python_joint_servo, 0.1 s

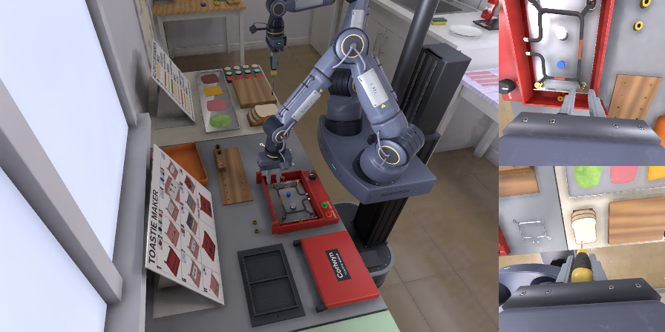R joints -31 -10 -36 105 -26 82 -1, 320 -354 1110, 0 0 -100, 0 -100 0, 29. L joints -57 56 -54 108 35 44 78, 426 88 883, 0 0 -100, 100 0 0, 24. Torso joints 524. Base. Camera 662 840 1691, -14 -71 -69, -98 20 -1
right.servo_j([-0.536, -0.178, -0.629, 1.837, -0.458, 1.429, -0.024])
right.gripper.move(0.029)
left.servo_j([-0.990, 0.981, -0.949, 1.882, 0.611, 0.764, 1.367])
left.gripper.move(0.024)
torso.move(0.524)
base.move(0.000, 0.000, 0.000)

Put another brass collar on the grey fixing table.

right.gripper.move(0.000)
left.servo_j([-0.984, 0.988, -0.943, 1.878, 0.614, 0.760, 1.367])
